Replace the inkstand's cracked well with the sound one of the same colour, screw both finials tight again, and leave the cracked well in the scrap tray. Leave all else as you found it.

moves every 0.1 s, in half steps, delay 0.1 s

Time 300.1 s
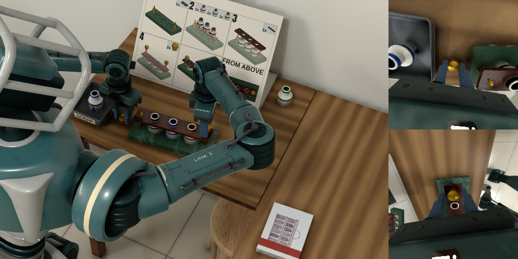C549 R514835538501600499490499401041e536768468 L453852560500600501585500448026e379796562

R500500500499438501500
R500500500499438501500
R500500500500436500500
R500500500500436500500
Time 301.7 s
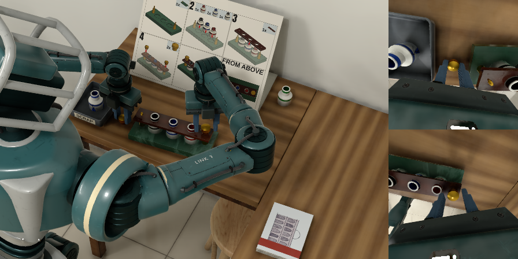C549 R513835539501600501598498519041e536770468 L453852560500600500585500448026e379796562

R500500500500438500500
R500500500500438500500
R500500500500438500500
R500500500500438500500
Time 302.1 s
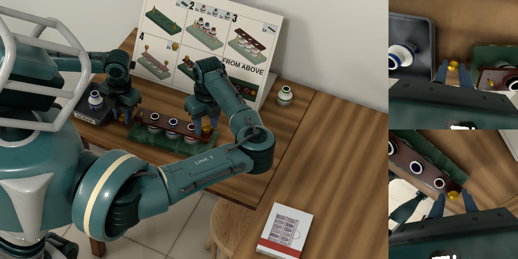C549 R513835539501600501579499561041e536771468 L453852560500600501585500448026e379796562

R500500500500452500500
R500500500500476500500
hold
hold
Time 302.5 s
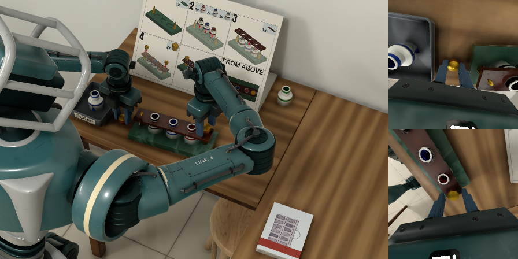C549 R513835539501600501564499577041e536771468 L453852560500600501585500448026e379796562

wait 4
R500500500500500500497
hold
R500500500500500500497
hold
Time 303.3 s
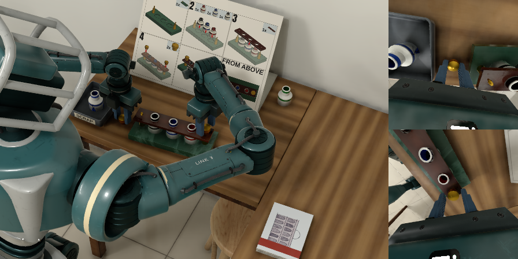C549 R513835539501600501564499577034e536771468 L453852560500600501585500448026e379796562

R500500500500500500497
hold
R500500500500500500497
hold
